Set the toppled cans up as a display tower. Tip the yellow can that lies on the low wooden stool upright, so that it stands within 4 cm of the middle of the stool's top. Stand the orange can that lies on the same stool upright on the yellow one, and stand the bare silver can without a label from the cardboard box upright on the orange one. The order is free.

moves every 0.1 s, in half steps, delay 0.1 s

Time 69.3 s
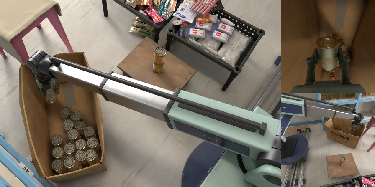C566 R406812387497599486596507528051e428750385

R542384496508500498500
R549386497511502498500
R555392498513502499500
R560400499519504500500
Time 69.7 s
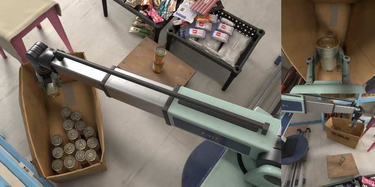C566 R413792386498600491596504528051e435731380

R568412504522506501500
R573420510525510504500
R580430518528510504500
R580436522530512503500
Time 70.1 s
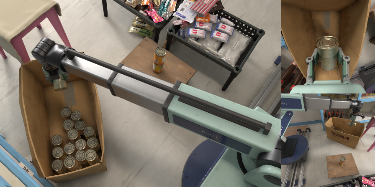C566 R425777387497600504597502524051e446716374

R582444521531512505500
R582456521533512504500
R585470522533512504500
R586480524533512504500
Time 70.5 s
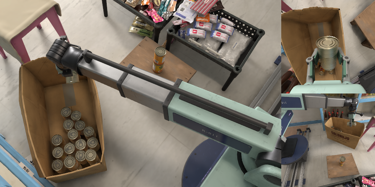C566 R439768391495597523598501518051e462708367

R589488529533512504500
R591494532533512504500
R590496535534512503500
R590496535534512503500
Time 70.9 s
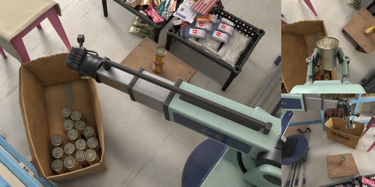C566 R454766396496591541599500511051e476709361

R590494535534514503500
R591496537533514501500
R590496538533514501500
R588498539532512500500
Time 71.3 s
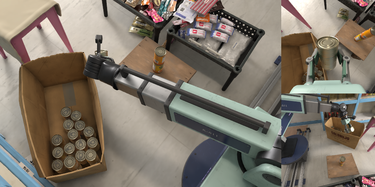C566 R470765402498581558600500503051e490712356

R588496539532512500500
R588494539532514500500
R589494541532514500500
R591494544533514497500
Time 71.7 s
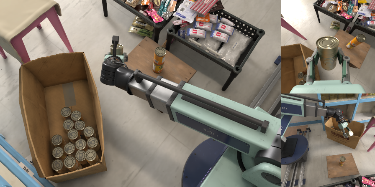C566 R485765409503569573600500495051e502717354

R591496544533512497500
R590500542533512497500
R592504541530512496500
R593506543530514496500
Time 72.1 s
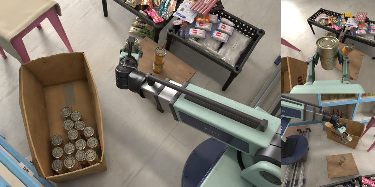C566 R500765416510553584599500488051e512724354

R591508544529514494500
R586512544529514494500
R581514543527512495500
R577518540525510495500
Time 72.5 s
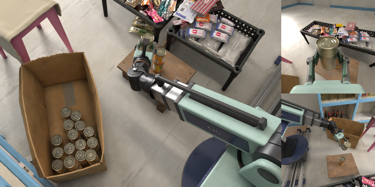C566 R516766423518538591598500481051e521732357

R567522535522508494500
R558526531520506495500
R543532526517504497500
R531538521514502496500
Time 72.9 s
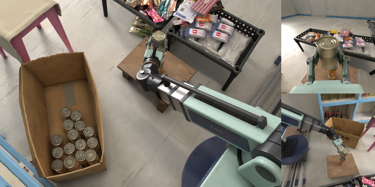C566 R527770430523525594597500476051e528742361

R521540516
R512538509506502499500
R508528505
R503522501
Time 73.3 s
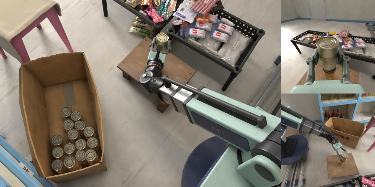C566 R531777432524519595597500476051e531751363

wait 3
R500500500
hold
hold
R501502497
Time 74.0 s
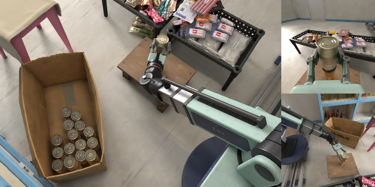C566 R531779432524519595597500475051e531753364

R501506497
R501508497
R499508498
R499506498
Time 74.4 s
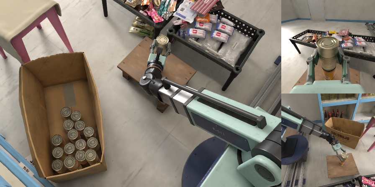C566 R531780432524519595597500475051e531754363

R500506500
hold
hold
R500502500
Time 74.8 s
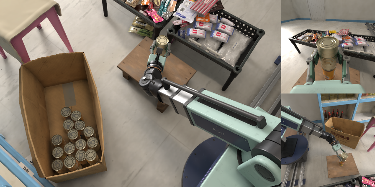C566 R531781432524519595597500475051e531755363

hold
R501504502
R500500500
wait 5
R500500500500500500540
R501500502500500500540
R501500502500500500540
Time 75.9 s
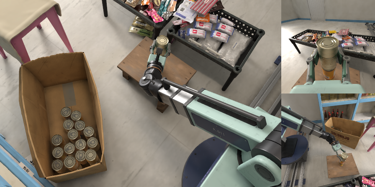C566 R531781432524519595597500475051e531755363

R500500500500500500533
hold
hold
hold
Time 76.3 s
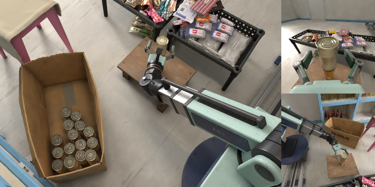C566 R531781432524519595597500475093e531755363

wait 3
R500500496500498500500
R497498488
R494496478
R491490466
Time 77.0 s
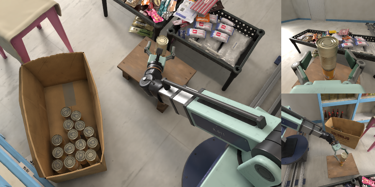C566 R531781431523519595597500476096e531755363

R488484456
R487478447502500499500
R484472442
R485470439
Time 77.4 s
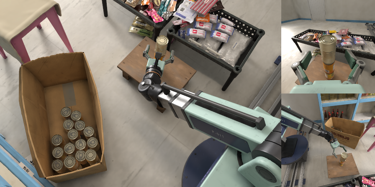C566 R529779424523519595597500476096e530753357

R482462438
R483456440
R484452442
R489448446
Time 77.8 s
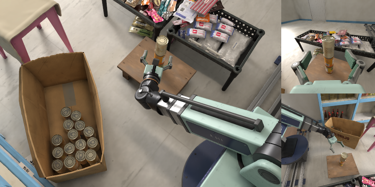C566 R526773414523518596597500476096e528747347

R489446451
R491446457
R490452464
R493460472
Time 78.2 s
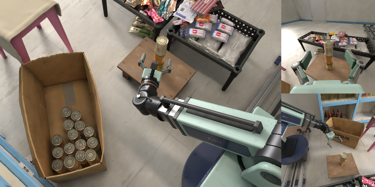C566 R524764405523518596597500476096e528739339

R493470481
R496480489
hold
hold
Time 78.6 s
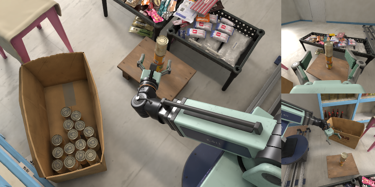C566 R523758401523518596597500476096e527734336

hold
hold
hold
hold
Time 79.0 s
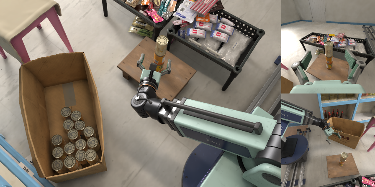C566 R523757401523518596597500476096e527733336

hold
hold
hold
hold
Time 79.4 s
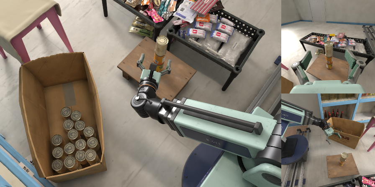C566 R523757401523518596597500476096e527734336

done
